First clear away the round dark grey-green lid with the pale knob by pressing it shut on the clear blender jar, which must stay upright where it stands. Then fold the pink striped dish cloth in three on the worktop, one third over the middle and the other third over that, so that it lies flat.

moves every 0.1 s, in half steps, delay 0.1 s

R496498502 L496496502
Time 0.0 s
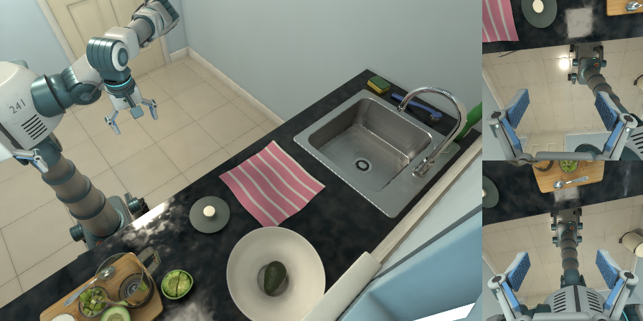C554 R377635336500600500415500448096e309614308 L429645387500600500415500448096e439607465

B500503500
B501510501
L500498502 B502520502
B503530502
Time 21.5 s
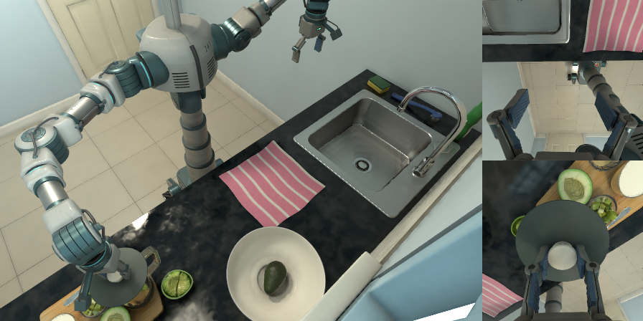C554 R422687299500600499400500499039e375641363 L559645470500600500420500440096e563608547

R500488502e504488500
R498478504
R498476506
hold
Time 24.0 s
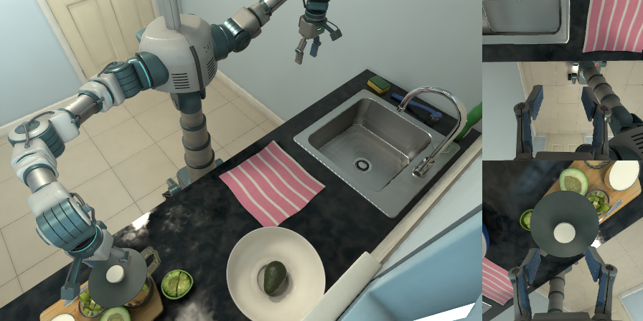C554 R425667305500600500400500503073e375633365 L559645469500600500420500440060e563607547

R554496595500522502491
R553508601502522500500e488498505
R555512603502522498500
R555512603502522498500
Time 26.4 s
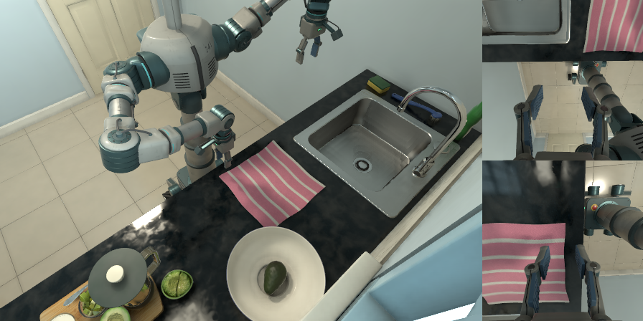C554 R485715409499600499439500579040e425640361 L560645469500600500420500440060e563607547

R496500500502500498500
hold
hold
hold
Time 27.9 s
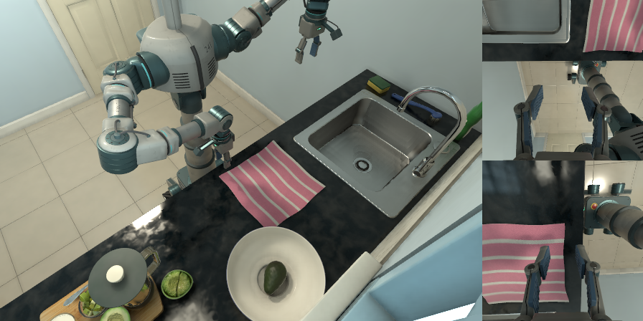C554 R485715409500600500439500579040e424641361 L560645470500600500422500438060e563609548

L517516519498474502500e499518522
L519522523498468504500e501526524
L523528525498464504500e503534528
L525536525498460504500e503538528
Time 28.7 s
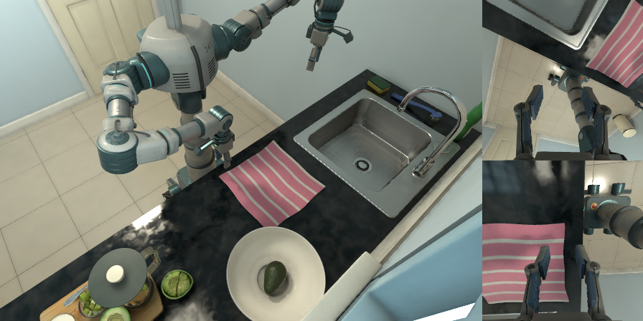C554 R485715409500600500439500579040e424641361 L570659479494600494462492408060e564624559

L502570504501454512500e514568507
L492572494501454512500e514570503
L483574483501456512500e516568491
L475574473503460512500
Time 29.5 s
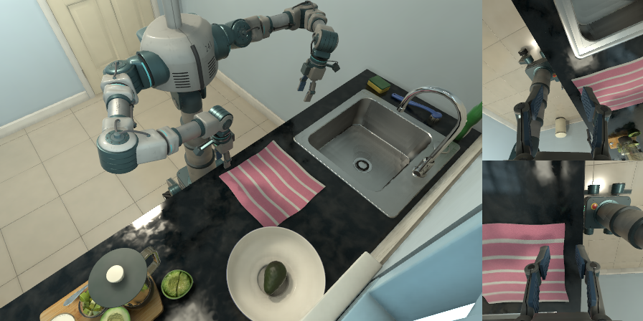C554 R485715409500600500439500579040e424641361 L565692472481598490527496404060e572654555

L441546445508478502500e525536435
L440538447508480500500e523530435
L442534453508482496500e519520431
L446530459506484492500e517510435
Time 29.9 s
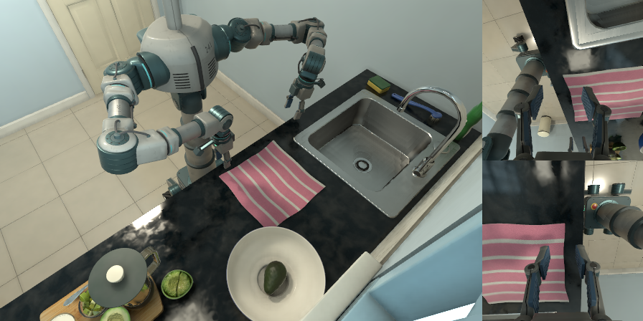C554 R485715409500600500439500579040e424641361 L551704459480598494545504411060e578664536

L450524464506486492500e515502435
L453520470506488490500e513498435
L459516476505490488500e511492442
L465512480503490488500e508490450
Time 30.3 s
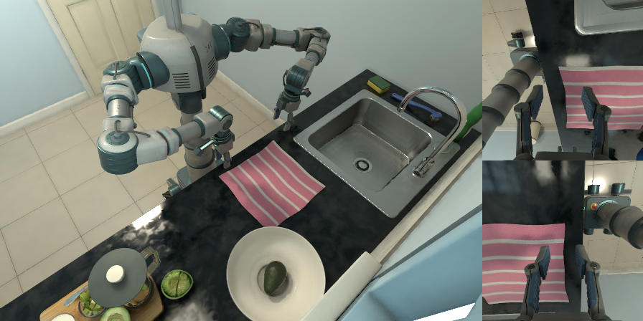C554 R485715409500600500439500579040e424641361 L542710452487599498553505416060e581664525

L471510485503492488500e506486452
L479508489502494490500e504486460
L482506493502494492500e502486466
L486504495500494492500e501486474
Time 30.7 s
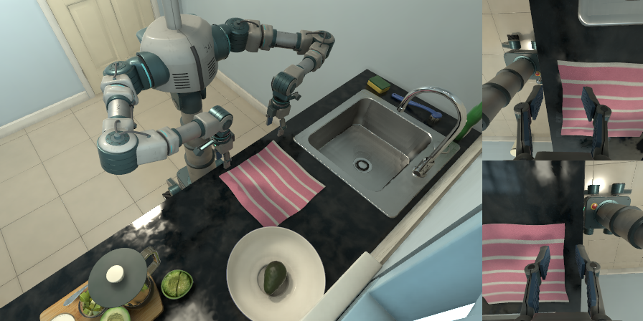C554 R485715409500600500439500579040e424641361 L536713448496600499559502419060e582661514

L490502498e499492482
L494498500500498498500e500496492
L496496500500500498500
hold
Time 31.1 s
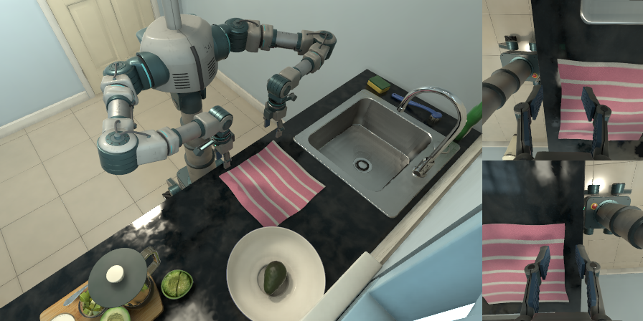C554 R485715409500600500439500579040e424641361 L534714447500600500561500421060e582659511

hold
R500524502498500500495 L496528502500498500485
R504552504498500498491 L494560504498498498471
R504562504498498498500 L496570504496498498500
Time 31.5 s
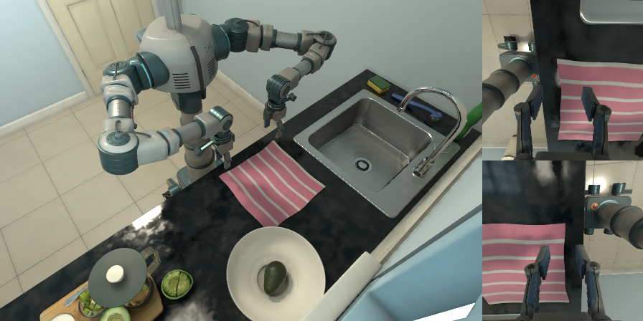C554 R485717409500600500439500579040e425642361 L534716447500600500562500421060e582660510

R502558502496498498500 L496564504
R500546502 L498550504498500498500
R498534500 L496536502
R496528498500500498500e504514502 L496528500
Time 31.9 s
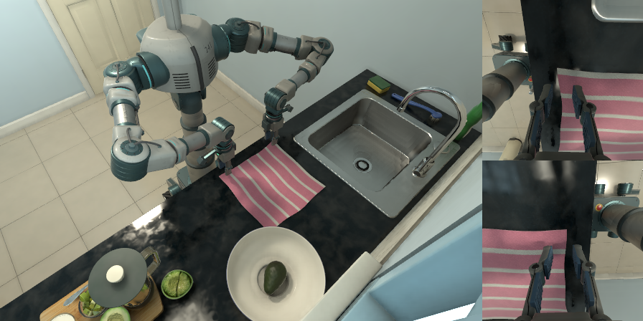C554 R486730409501600498438502578031e428650361 L534731448502600499562498422031e581668511

R494526498500500498492 L496524500500500500492
R498514498 L498514498
R500502496500500498488 L500502496498500500488
R502500496 L500502498
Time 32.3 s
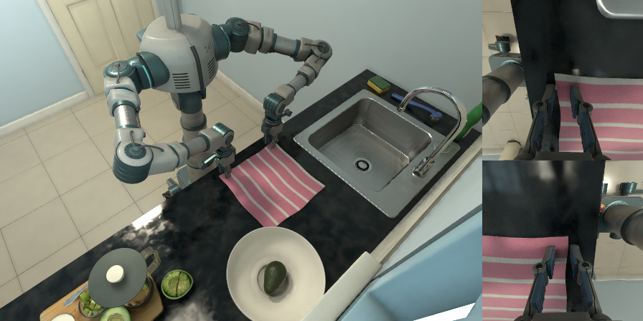C554 R486736409502600498438503578021e428653362 L534736447502600498562497422021e580670511

R502500494500500500492 L502502496502500500492
R502500492 L504502494
R502500494 L502502496
R502500494500500500495 L502502496500500500495
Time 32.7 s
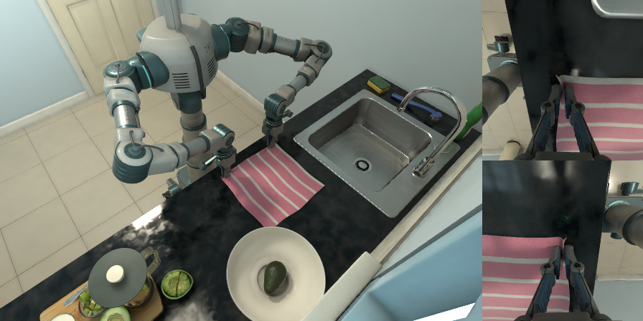C554 R487736408502600498438503578006e428653362 L535736446502600498562497422006e580670511

R502502494 L504502494
R500500494
R500498494502500500500 L502498496
R502488492504500502500 L504488492504498504500
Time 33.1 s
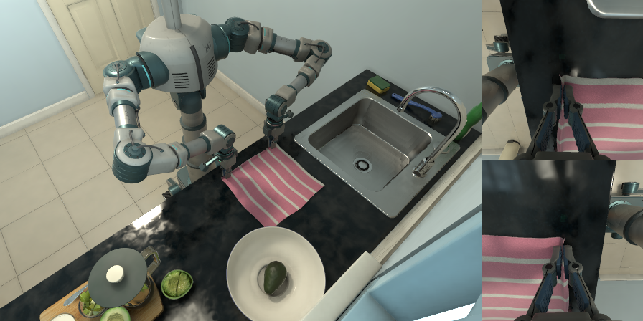C554 R488736407502600498438503578002e428653362 L536736445502600498562497422002e580670510

R504476490506500506500 L505476488508498506500
R504468490508500506500 L504468490508500506500e503480484
R502470492508500506500 L504468492508502504500
R500480496 L500480496
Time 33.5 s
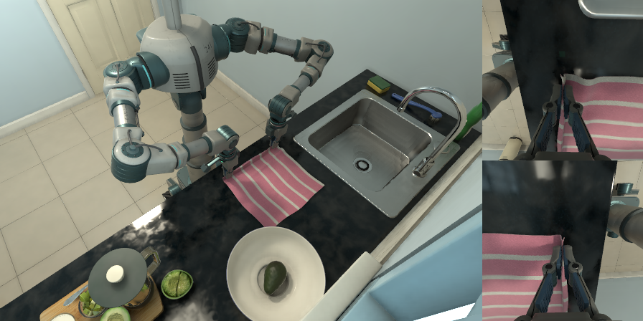C554 R489731404498600503438497578002e427650361 L537732443498600502562503422002e581667508

L498492500
hold
hold
R511474483508500506500 L513472483508498506500
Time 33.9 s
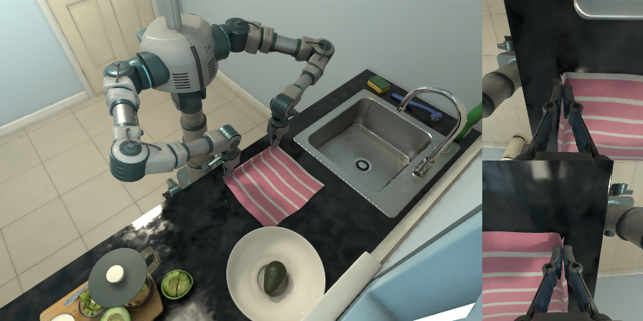C554 R489730404497600504438495578002e427650361 L538730443497600504562505422002e581666507

R526452463515500513500 L530450465515498513500
R536450450519500515500 L538452452519500515500
R541464446521500517500 L541466446521500515500
R543480444521500517500 L543480444521500517500
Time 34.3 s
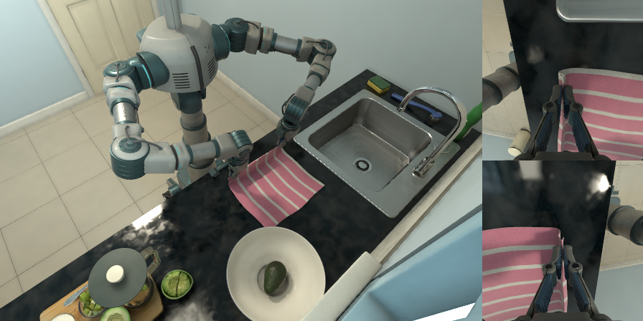C554 R497721394486597518439478576002e430648362 L546721433486597517561522424002e580663498

R543494446521500515500 L545492446521500515500
R538508452517500515500 L538506454517500513500
R532520461513500513500 L530518459516502511500
R528526467512500511500 L526528465514502509500
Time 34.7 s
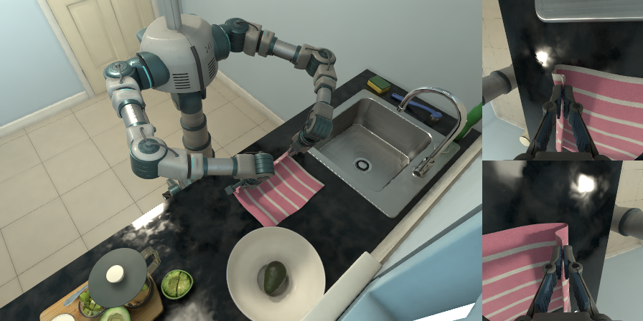C554 R507722383475591532443460572002e442654367 L555723422474591531557540428002e576665484

R526530467512500511500 L524532469514500509500
R524534467512500511500 L523532471514500509500
R521532471512500511514 L523530471512500509515
R511516481506500506509 L513518481508500504509
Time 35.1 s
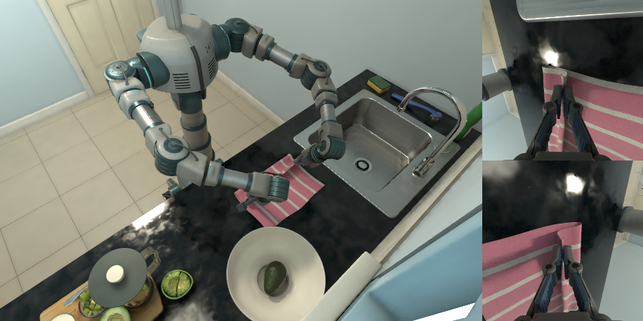C554 R512729377469586541447449567003e451660373 L560729415468586540554551433002e571668475

R502500492500498502516 L502502492502500500518
R496494496 L500492498
R498490496494500498512 L502488496496502496515
R509480482486500489500 L511480484489502487500
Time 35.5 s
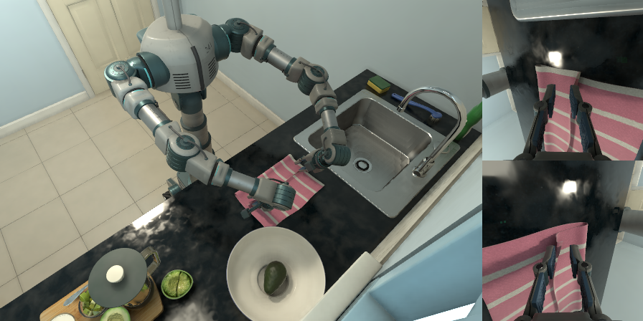C554 R514729374467585541447447567028e458663379 L562729413467585541553553433027e568668469

R520470469477500481504 L519470471477500481504
R526464461471500477500 L528466461471498477500
R530462457471500477504 L532464457471500477504
R534464454471500477500 L534464456471500477500
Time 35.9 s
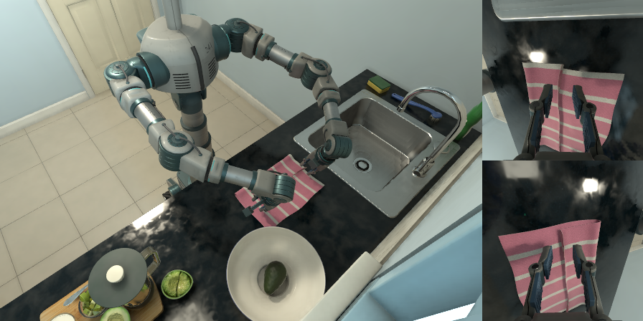C554 R519724367479594526441467574034e455657375 L567724406479594526559533426034e570664471

R536466452471500477504 L536464452471500477504
R536466452471500477500 L536462450471500477500
R534468456473500477500 L532464453473500479500
R517478473483500485500 L517476473483500485500
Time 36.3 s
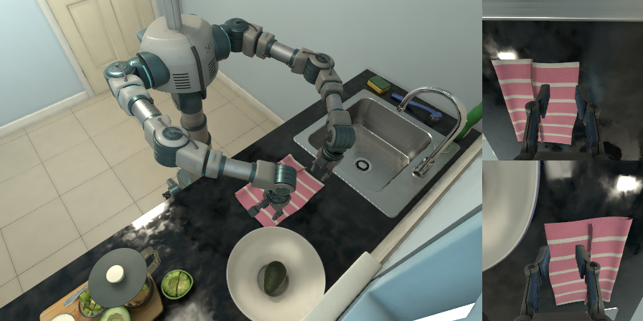C554 R528717356496600505438493578040e453650374 L576717395496600505562507422040e572659472

R502490492 L504490492
hold
hold
hold
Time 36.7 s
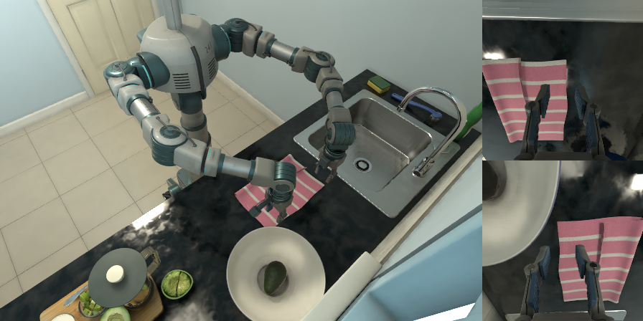C554 R530715354500600500438500578040e452648373 L578715393500600500562500422040e572657473

hold
R494498502
R494498502
hold
hold
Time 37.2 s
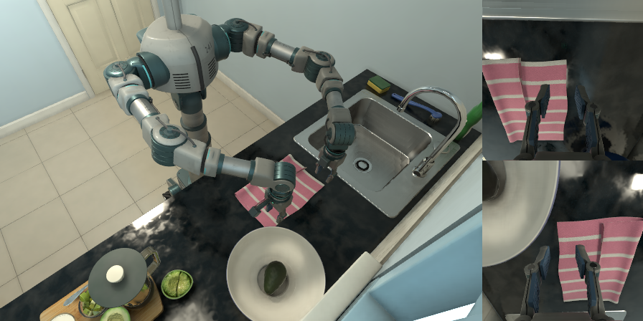C554 R529715354500600500438500578040e452648373 L578715393500600500562500422040e572657473

R496524502502500500496 L496526502500500500496
R498552500502500500491 L494554500502500502491
R500564498502500502500 L496566498
R500560498 L498560496502500502500
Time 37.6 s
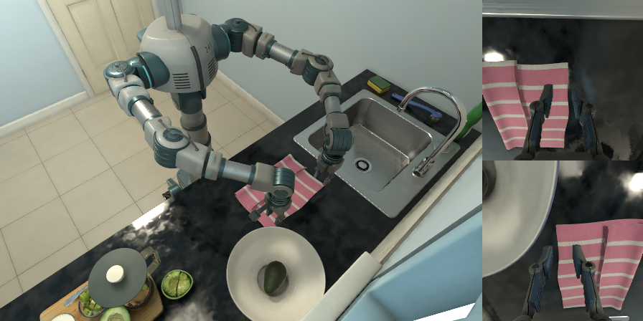C554 R530725354499600502438498578031e454654375 L577725393499600501562502422031e571662471

R498548500 L498546500
R496534502500500500500 L498532502
R496526502 L496526502
R498526504500500498492 L494526502500500498493
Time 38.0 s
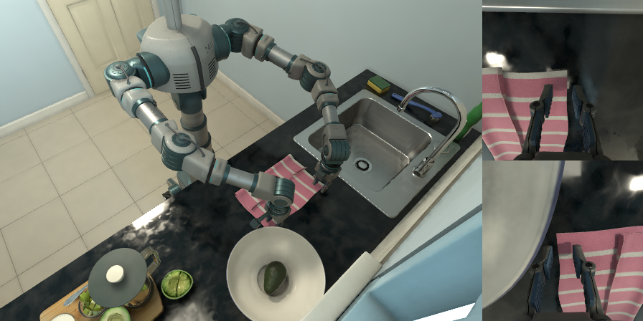C554 R530734354498600502438497578031e457660377 L578735392498600502562503422031e569667470

R496514504 L494514504
R492502506500500500486 L494502506500500500485
R490504506 L494502508
R492502506500502500492 L492502508500500500478
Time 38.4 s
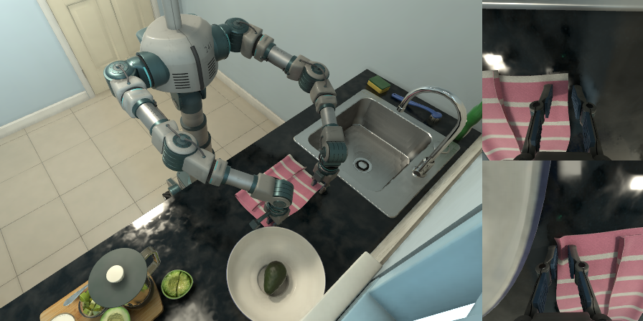C554 R530736355498600502438497578015e456661377 L577736393499600502562502422031e569667470

R492502506 L492502508
R492502506 L494504508500500500478
R492502506500500500495 L494502506
R492500506 L492502506
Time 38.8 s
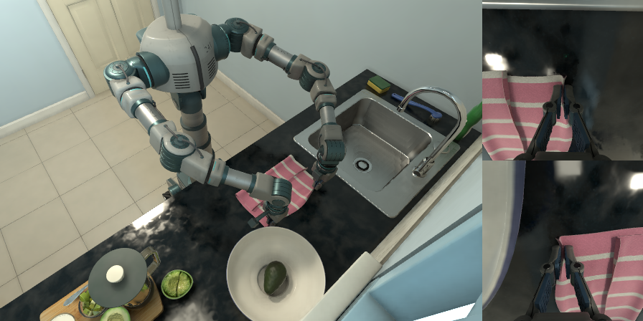C554 R529736356498600502438497578002e455660376 L576736394499600502562502422002e570667472

R490500506 L492500506
R490496506 L494498506
R490486508496500498500e490486492 L492488508496500498500
R488474509492500494500e481474481 L488476509494500496500
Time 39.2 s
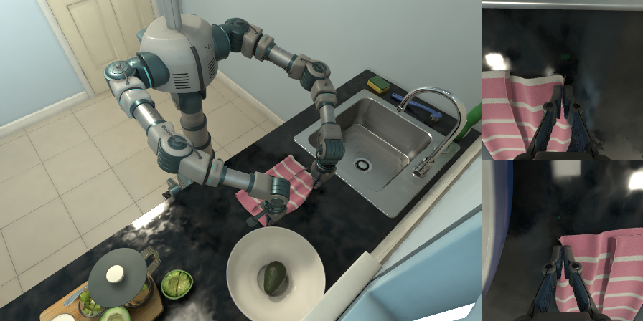C554 R528736357498600502438497579002e454660375 L575736395499600502562502422002e570667473

R485468511492500494500e477470481 L489466512492500494500e513480521
R487470511494500494500 L489466512492500494500
R492480508496500496500 L492478510
hold
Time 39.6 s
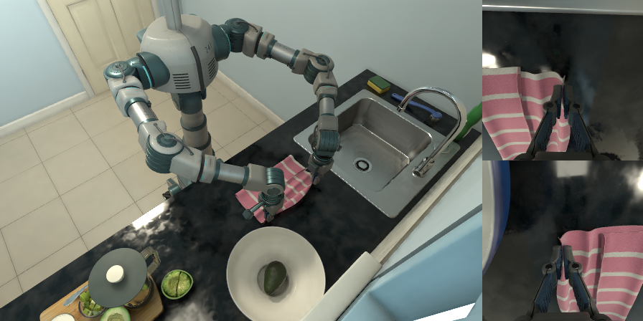C554 R526730359503600496438505578002e447652370 L573730397503600496562495422002e574664479

L498496500500500500500
hold
hold
hold
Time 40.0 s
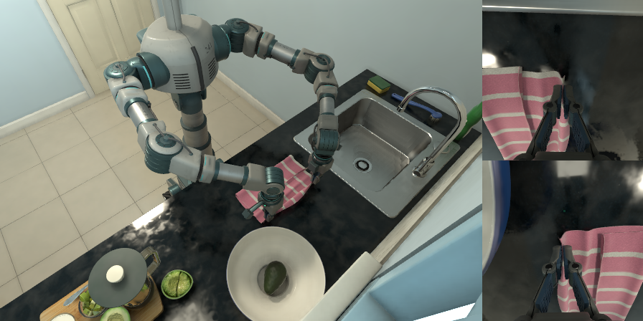C554 R526730359503600496438505578002e447652370 L573730397503600496562495422002e574664479

hold
R498496500
L498498500
hold
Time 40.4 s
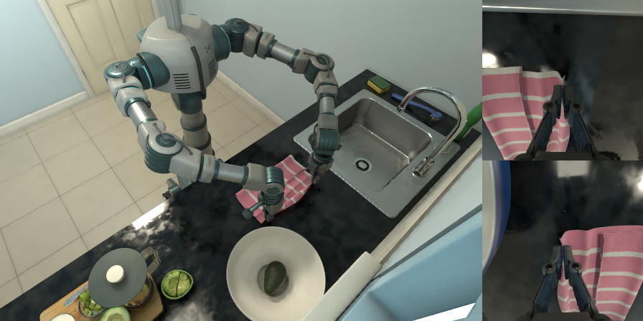C554 R526730359503600496438505578002e447652370 L573730397503600496562495422002e574664479

hold
hold
R485470515488500491500 L485472519490500492500
R474446533479500483500 L470448539481500483500
R460444550477500481500 L457444552475500481500
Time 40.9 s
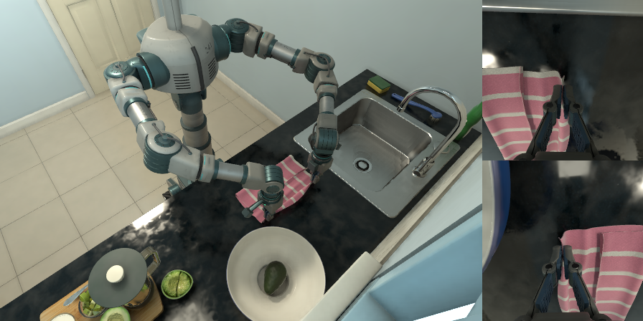C554 R525727360508599490438512578002e442646367 L572727400508599491562488422002e578661486

R453460560477500481500 L451458556475500481500
R451478558475500481500 L449476556475500481500
R453492554475500481500 L449492554477500481500
R460506550481500483500 L456506550479500483500
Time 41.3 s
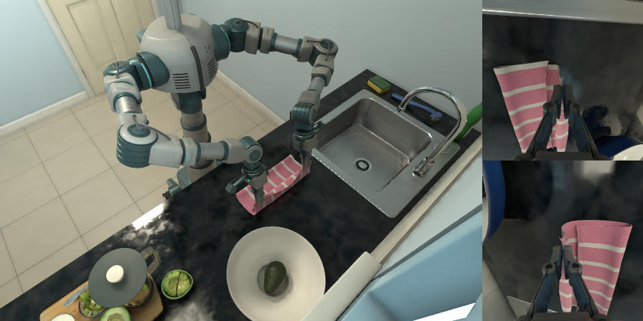C554 R515719373523593472442536573002e432637364 L562719412522593472558464427002e581660501

R464518546485500487500 L464516544483500485500
R466526540484500489500 L468524539485500487500
R468530535484500489500 L470532535486500489500
R468532535486500489500 L472534537486500489500
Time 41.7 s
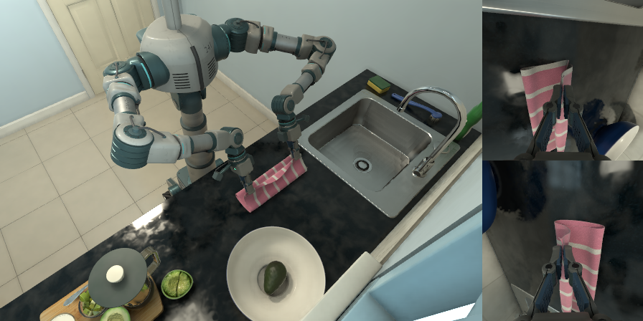C554 R509723382531587461446550568002e432639363 L555723420531587461554450432002e581664507

R472530533490500492514 L472532537490500492515
R481518519504500502511 L481518523504500502511
R492506506517500515522e498488500 L492504508517500513520e503484486
R496498500523500521500 L498498498525500519500
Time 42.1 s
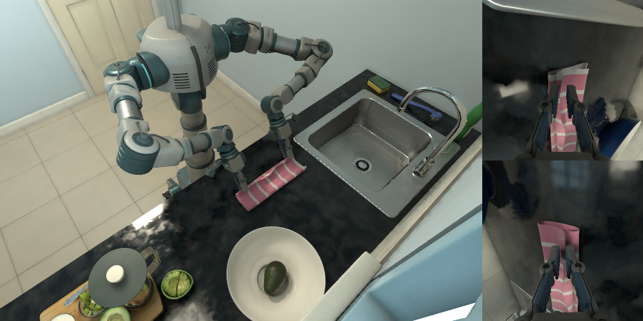C554 R503729388533585459447553566013e433644363 L550730427533585459553447434014e581667510

R498496500527500521514 L498496498527500521512
R498500502527500519500 L496498500525500521500
R496502502527500519500 L496502500525500521500
R496504502525500521500 L496504500527500521500
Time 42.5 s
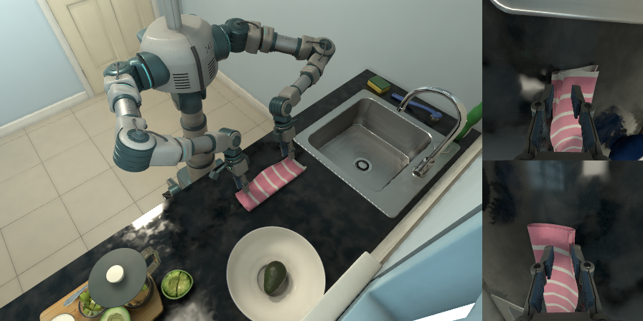C554 R503730388521594474441533574028e432642363 L550730427521594474559467426027e581665507

R498504502525500521500 L496504500527500521503
R498504502527500519500 L496504500525500519500
R496502504525500517505 L496502502523500517500
R489502512516500511500 L489500512516500511500
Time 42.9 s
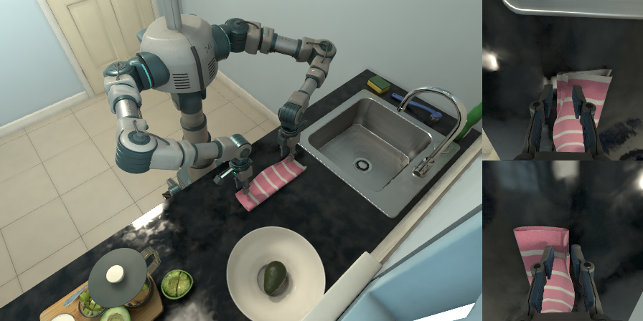C554 R503731388504600496438505578028e433645363 L550732427504600496562494422030e581664500

R481504521 L483502521
R477504525500500500497e500498500 L479502527
R479504523 L479502525
R485508517 L483508517
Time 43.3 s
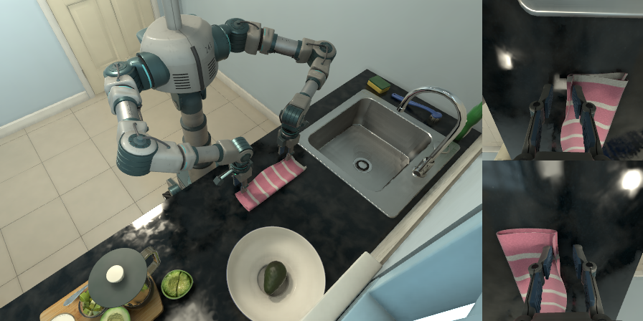C554 R500732392500600501438500578030e433645363 L547733431501600500562500422030e581664501

R490514510 L490514510
R494508504 L496508504
R496498500 L498502504
R494474502 L498476502
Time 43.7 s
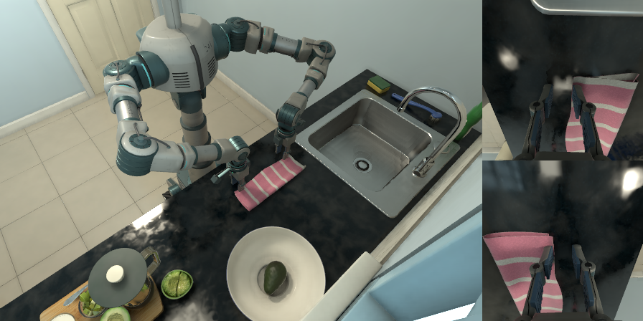C554 R499735394500600500438500578030e433646363 L545735433501600500562500422030e581665502

R492448504500500500513 L496450504500500500512
R486428505 L494426510
R480418505500500500526 L493414516500500500525
R476410501 L497410518
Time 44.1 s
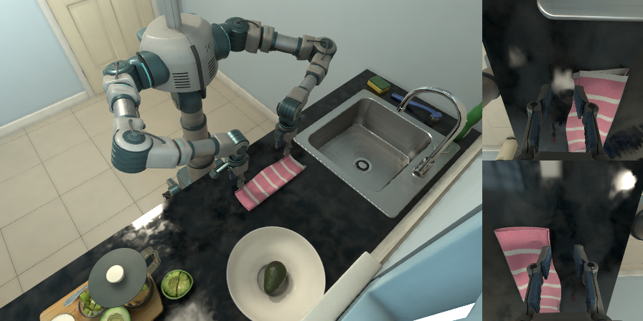C554 R497723395501600500438500578048e428638362 L545724435501600500562499422047e582659505

R474408499500500502515e466448500 L499410520500500500517
R476410499e470448505 L503408522e503456518
R478418501e472458505 L503414520
R486448501 L501444512
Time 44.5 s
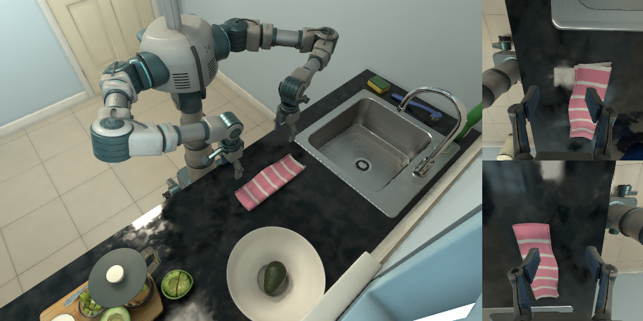C554 R492704395500600500437500578070e421627363 L546704439501600499562499422070e583650510

R494480500
hold
hold
hold
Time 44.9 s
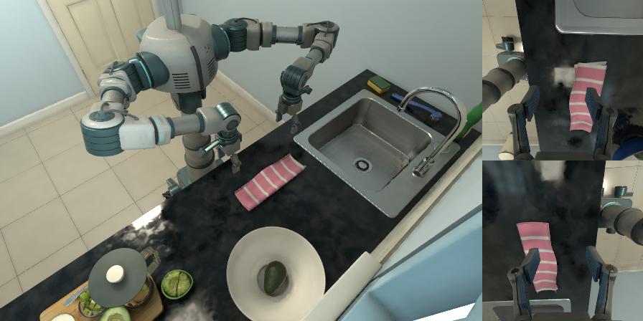C554 R491700395500600500438500578070e420626363 L546700440501600499562499422070e583649510

L496496502
hold
hold
hold
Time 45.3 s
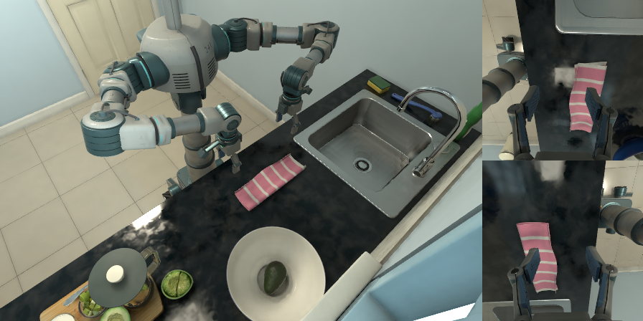C554 R491700395500600500438500578070e420626363 L546700440501600500562499422070e583649510

hold
hold
hold
hold
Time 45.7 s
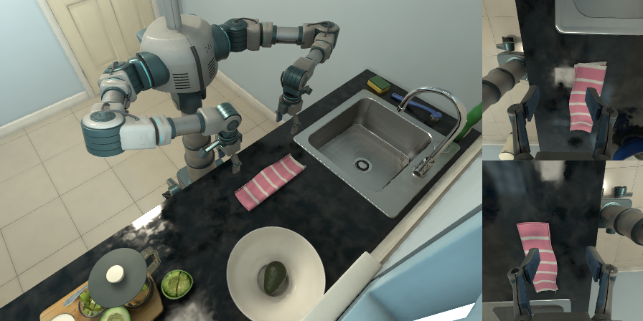C554 R491700395500600500438500578070e420626363 L546700440501600500562499422070e583649510

hold
hold
hold
hold
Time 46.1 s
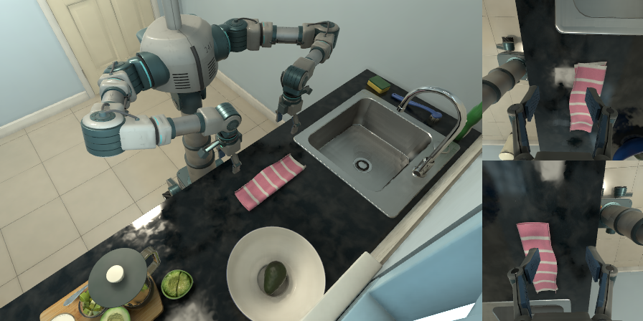C554 R491700395500600500438500578070e420626363 L546700440501600500562499422070e583649510

done
